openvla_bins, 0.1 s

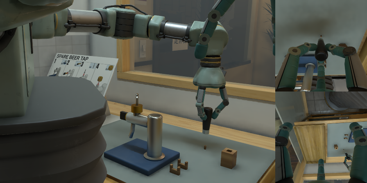R 173 -57 398, -1 98 21, -29 -21 93, 142, tips 0 -82 147, 71 41 147, -71 41 147. L 214 71 869, -1 98 21, 98 5 -19, 23, tips 0 20 145, 17 -10 145, -17 -9 145. Base. Camera 379, 1 -98 -21

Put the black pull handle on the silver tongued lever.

128 128 128 128 128 128 255 128 128 128 128 128 128 128 128 128 121 121 125 128 101 122 14 128 128 128 128 128 128 128 128 128 128 128 128
